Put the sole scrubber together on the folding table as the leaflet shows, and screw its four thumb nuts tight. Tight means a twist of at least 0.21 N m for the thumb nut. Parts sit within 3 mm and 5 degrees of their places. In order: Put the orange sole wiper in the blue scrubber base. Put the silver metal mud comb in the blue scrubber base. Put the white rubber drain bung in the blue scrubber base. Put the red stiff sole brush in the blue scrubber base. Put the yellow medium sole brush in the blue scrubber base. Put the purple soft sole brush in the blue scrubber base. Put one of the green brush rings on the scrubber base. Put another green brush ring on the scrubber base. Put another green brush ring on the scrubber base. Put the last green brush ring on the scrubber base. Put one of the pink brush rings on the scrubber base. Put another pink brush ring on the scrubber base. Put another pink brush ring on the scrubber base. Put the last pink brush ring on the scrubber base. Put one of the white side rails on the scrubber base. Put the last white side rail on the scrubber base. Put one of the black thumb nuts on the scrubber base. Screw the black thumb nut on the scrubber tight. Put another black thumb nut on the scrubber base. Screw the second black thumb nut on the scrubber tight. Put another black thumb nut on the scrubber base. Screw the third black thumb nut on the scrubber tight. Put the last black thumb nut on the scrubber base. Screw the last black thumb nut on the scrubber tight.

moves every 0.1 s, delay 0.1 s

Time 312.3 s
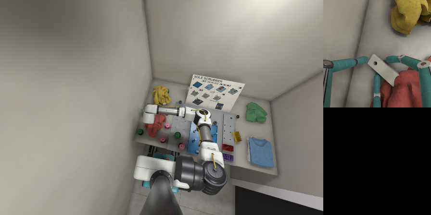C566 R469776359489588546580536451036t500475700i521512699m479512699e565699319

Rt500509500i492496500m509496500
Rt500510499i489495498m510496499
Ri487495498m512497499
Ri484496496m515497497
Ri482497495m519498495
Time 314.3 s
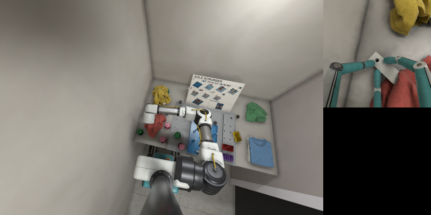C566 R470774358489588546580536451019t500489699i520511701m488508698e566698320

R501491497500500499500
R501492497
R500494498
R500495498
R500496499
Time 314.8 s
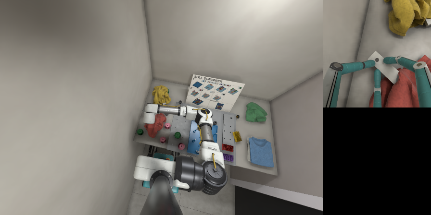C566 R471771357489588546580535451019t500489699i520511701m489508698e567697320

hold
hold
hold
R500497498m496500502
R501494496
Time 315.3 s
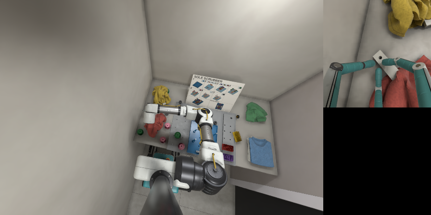C566 R471770357489588546580535451013t500489699i514510699m494508697e567696320

R503490495
R504486494
R506484494
R506482493
R506481493
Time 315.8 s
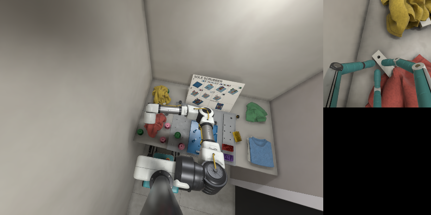C566 R473766355489588546580535451016t500489699i514509699m487508700e570694321

R506480493
R506480492
R506480492
R506481492499500500500
R505481492498500500500
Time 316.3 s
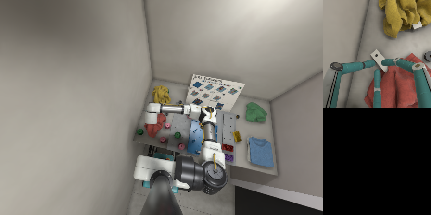C566 R476758353489588546580535451016t500489699i514509699m487508700e573691322

R506481492497501500500
R506480492495501499500
R505480492494502499500
R505479492492502499500
R504479493491502499500
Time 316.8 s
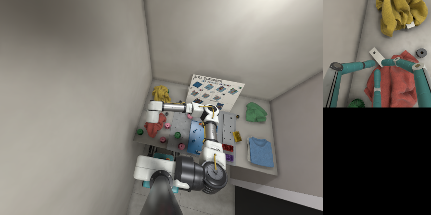C566 R478750349490591541579532448016t500489699i514510699m487508700e574687323

R505479493490502499500
R505479493490502499500
R505480493491502499500
R504481493491502499500
R503483493492502499500
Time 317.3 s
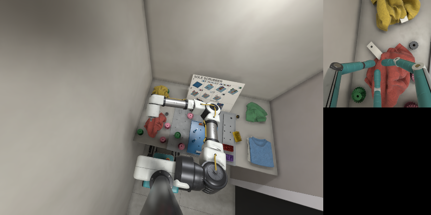C566 R481744346492595530578525443016t500489699i514510699m487508700e575685324

R503485494493502499500
R502488495494501499500
R502490496
R501493497497500499500
hold
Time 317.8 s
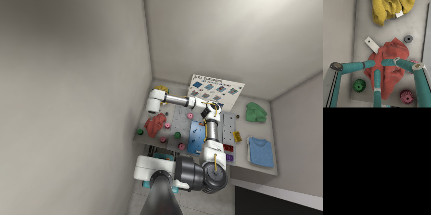C566 R483738343493598521577518439016t500489699i514510699m487508700e575682325

R499498499499501500500
hold
hold
hold
R501501500499503500500t500492500i503500501m496502500
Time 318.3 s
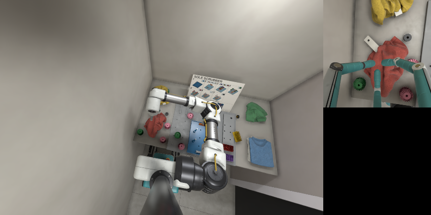C566 R483737343493598520576518438016t500489699i514510699m487508700e574682325

R503504501498506500500t500486500i508503501m491505500
R506508503497511500500t500482500i513506500m487507500
R508511504497515500500t500483500i515508500m485508500
R510513505496518500500
R511514506496520500500
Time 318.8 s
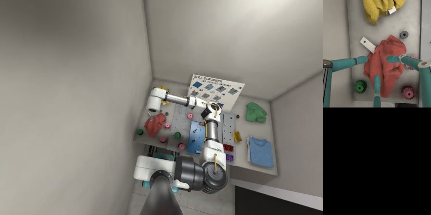C566 R486741344496599517566515427056t500465699i530517700m470517700e575685324

R511516507495521500500
R511517507495522501500
R511517508495522501500
R512517508495522501500
R512516507495522500500
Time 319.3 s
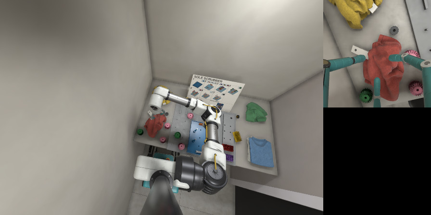C566 R491747346498599511544510411059t500464699i531518700m469518700e577689321

R512516507495523500500
R512516506496523500500
R513517506496522500500
R513517506496522500500
R513519506495521500500
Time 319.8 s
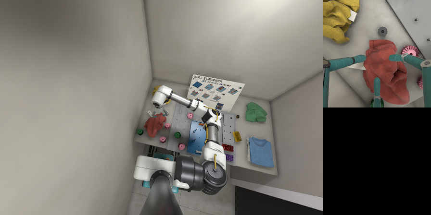C566 R497755349500600504511503401059t500464699i531518700m469518700e579694318

R510526505496518500500
R506534503497513501500
R503537501499508500500
R501535500
R499530499
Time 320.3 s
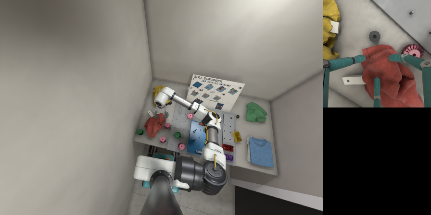C566 R500768350500600499493499400059t500464699i531518700m469518700e580700314

R499525499500500500500
R498520499
R499514500
R499509500
hold
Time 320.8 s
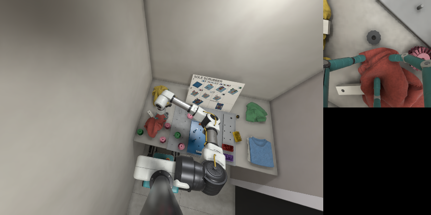C566 R500776350500600499493499400059t500464699i531518700m469518700e579703312

hold
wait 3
Rm499501500
Rt500503500i497498500m503499500
Rt500509500i492496500m508496500
Rt500512500i489494500m510494500
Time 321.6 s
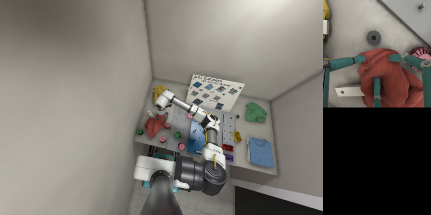C566 R500776350500600499493499400052t500468699i529516700m472516699e579704312

Rt500512500i489494500m510494500
Rt500512500i489494500m510494500
Rt500512500i489494500m510494500
Rt500502500i498499500m502499500
Rt500509497i488493496m512493496
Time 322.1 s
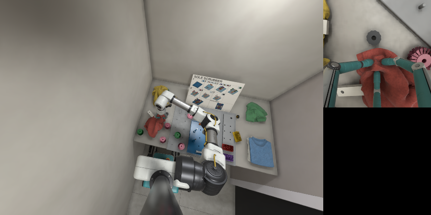C566 R500776350500600499493499400018t500486700i514508700m485508700e579704312

Rt500516494i479488491m522488491
Rt500522492i473484488m527485488
Rm521488490
Rm521488490
hold
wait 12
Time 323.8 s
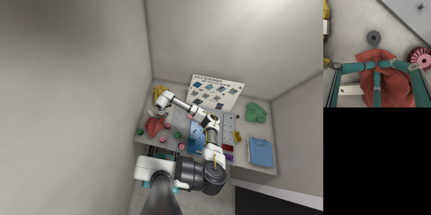C566 R500776350500600499493499400004t500492697i507503697m492505697e579704312

hold
R498496499
R497493499
R496488498
R495485498
R494482497
R494480497
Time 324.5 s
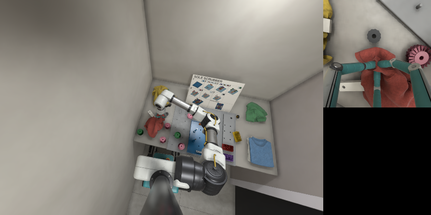C566 R499772349500600499493499400004t500492697i507503697m492505697e579702313

R493479497
R493479496
R493479496
R494478496
R494478497
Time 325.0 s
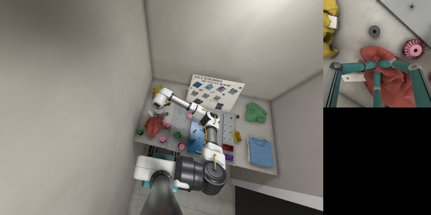C566 R497764348500600499493499400003t500492697i507503697m492505697e578699316

R494479496
R495481495
R495483496
R495484497
R495486497e499490505
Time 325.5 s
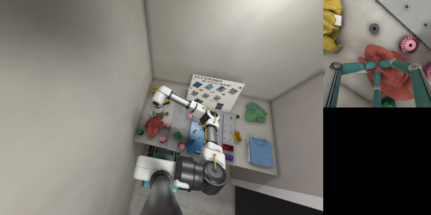C566 R495758347500600499493499400003t500492697i507503697m492505697e577697317

R496489498e501488506
R498492498
R499495499e503491504
hold
hold
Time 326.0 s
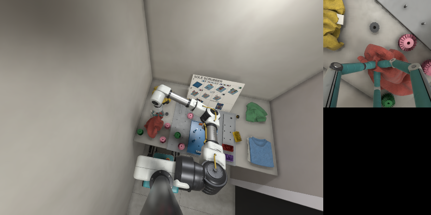C566 R494754347500600499493499400003t500492697i507503697m492505697e576694319

hold
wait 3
R499498499
R498495498
R497491498
R496486497
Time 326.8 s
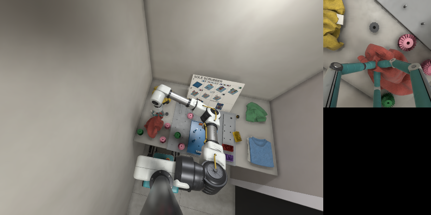C566 R494754346500600499493499400003t500492697i507503697m492505697e577693320

R496482496e500486506
R495479496e502478509
R495476496
R495475496e501473511
R495474496e501472511
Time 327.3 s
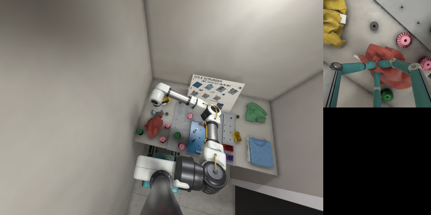C566 R493747345500600499493499400003t500492697i507503697m492505697e576687322

R494473496
R494473496
R494474495e499477507
R495475496e500472507
R495475497500500500500
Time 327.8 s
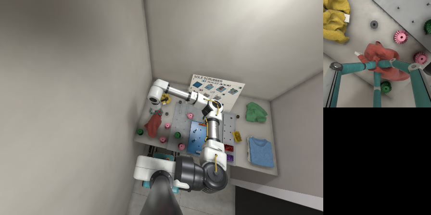C566 R491736344500600499493499400003t500492697i507503697m492505697e576674327

R495474497501500501500
R497474498502500501500
R498473498503500502500
R500473499504500502500e507477502
R500473499504500502500e509471502
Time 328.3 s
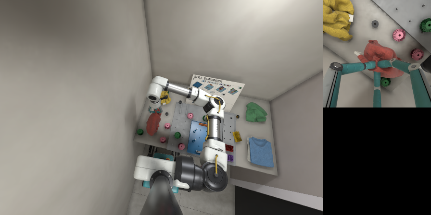C566 R490727343499600501493501400003t500492697i507503697m492505697e576669328

R500474500505500502500
R500474500505500502500
R500474501505500502500
R500473501505500502500
R500473501505500502500
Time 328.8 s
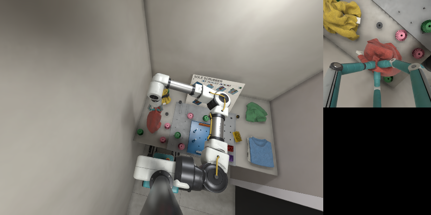C566 R490715344496600509492508401003t500492697i507503697m492505697e579658328

R500473500505500502500
R500474499505500502500
R499477499504500502500
R499480500503500502500
R499484501503500502500
